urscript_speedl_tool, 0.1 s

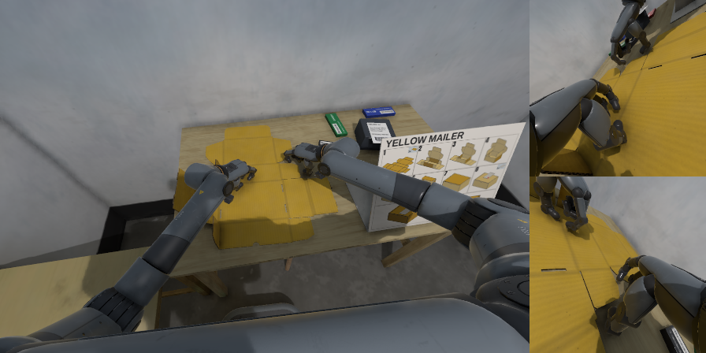R 123 652 519, -13 98 12, -70 -18 69, 33, tips 17 12 110, 27 80 112, 6 44 75, -13 40 67. L -74 659 451, 13 98 16, -62 21 -76, 8, tips 18 -29 107, 26 -65 109, 6 -44 75, -13 -40 67. Base. Head -6 54. Camera 664, 0 81 59, 100 0 0

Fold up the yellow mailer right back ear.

speedl(in_tool([0.026, 0.013, 0.023, 0.00, 0.00, 0.00]), a=5) # right
rq_move(165) # right
set_thumb([0.000, 0.000, 0.000]) # right
set_index([0.000, 0.000, 0.000]) # right
set_middle([0.000, 0.000, 0.000]) # right
set_ring([0.000, 0.000, 0.000]) # right
speedl(in_tool([0.000, 0.000, 0.000, 0.00, 0.00, 0.00]), a=5) # left
rq_move(213) # left
set_thumb([0.000, 0.000, 0.000]) # left
set_index([0.000, 0.000, 0.000]) # left
set_middle([0.000, 0.000, 0.000]) # left
set_ring([0.000, 0.000, 0.000]) # left
set_base([0.000, 0.000, 0.00])
set_head([0.00, 0.00])
